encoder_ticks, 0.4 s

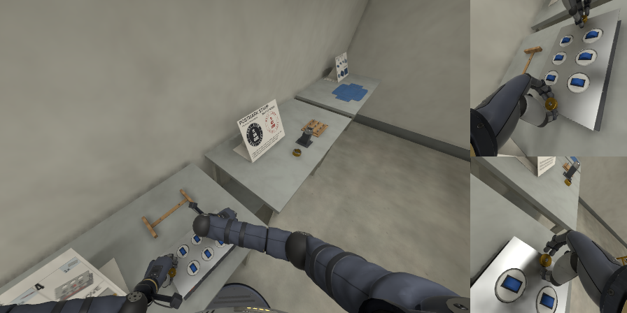R joints 31 -2 -78 75 -2 -103 119, 422 29 63, 0 0 -100, 68 -74 0, 34, tips 12 22 123, 24 71 125, 6 71 125, -9 40 62, -21 40 57. L joints 13 64 -91 124 -29 -62 104, 242 234 62, 0 -1 -100, -100 3 0, 26, tips 16 -26 124, 23 -67 125, 7 -68 124, -10 -40 64, -22 -39 58. Torso joints 936. Base. Camera 130 -2 799, 70 -3 -71, -4 -100 0
2400,2028,1156,2900,2024,875,3398,34,12,22,123,24,71,125,6,71,125,-9,40,62,-21,40,57,2194,2773,1008,3456,1719,1341,3226,26,16,-26,124,23,-67,125,7,-68,124,-10,-40,64,-22,-39,58,936,0,0,2048

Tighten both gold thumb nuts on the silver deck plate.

2400,2027,1155,2899,2024,875,3397,35,14,21,124,24,72,125,6,71,125,-9,40,65,-21,40,59,2150,2690,1061,3457,1781,1121,3357,6,19,-61,111,21,-49,120,5,-51,119,-10,-40,60,-21,-40,56,935,0,0,2048
